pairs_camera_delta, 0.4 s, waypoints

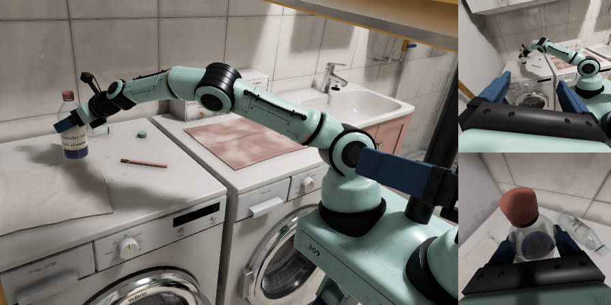R -469 -89 1070, -84 29 46, 32 -43 85, 74. L 182 19 390, -54 -26 80, 80 14 58, 94. Camera 582, 9 -87 -48

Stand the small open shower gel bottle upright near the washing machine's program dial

R: position x=+0 y=+0 z=+0 rotation rx=+0.0 ry=+0.2 rz=+0.0 grip=+20 | L: position x=+0 y=+1 z=+0
